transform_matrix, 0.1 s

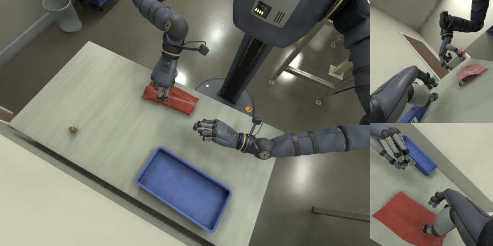R 475 -177 943, 4 1 -100, 98 18 4, 50, tips 15 14 124, 23 80 126, 6 79 125, -10 40 66, -21 39 59. L 537 2 937, 27 -76 -60, -8 60 -80, 13, tips 15 -33 125, 25 -60 127, 7 -62 125, -10 -40 64, -21 -40 58. Camera 756 48 1536, -33 -16 -93, -54 84 5
right matrix: -0.179 0.983 0.043 0.475 0.984 0.179 0.007 -0.177 -0.001 0.044 -0.999 0.943; gripper: 0.050; thumb: 0.015 0.014 0.124; index: 0.023 0.080 0.126; middle: 0.006 0.079 0.125; ring: -0.010 0.040 0.066; little: -0.021 0.039 0.059
left matrix: -0.959 -0.084 0.271 0.537 -0.266 0.598 -0.756 0.002 -0.098 -0.797 -0.596 0.937; gripper: 0.013; thumb: 0.015 -0.033 0.125; index: 0.025 -0.060 0.127; middle: 0.007 -0.062 0.125; ring: -0.010 -0.040 0.064; little: -0.021 -0.040 0.058

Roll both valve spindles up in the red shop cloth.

right matrix: -0.187 0.981 0.043 0.472 0.982 0.187 0.007 -0.185 -0.001 0.044 -0.999 0.942; thumb: 0.015 0.015 0.124; middle: 0.006 0.080 0.125; ring: -0.010 0.041 0.065; little: -0.021 0.039 0.058
left matrix: -0.960 -0.096 0.262 0.511 -0.265 0.609 -0.748 -0.021 -0.088 -0.788 -0.610 0.937; gripper: 0.042; thumb: 0.015 -0.018 0.124; index: 0.024 -0.075 0.126; middle: 0.006 -0.076 0.125; ring: -0.010 -0.040 0.066; little: -0.021 -0.040 0.060
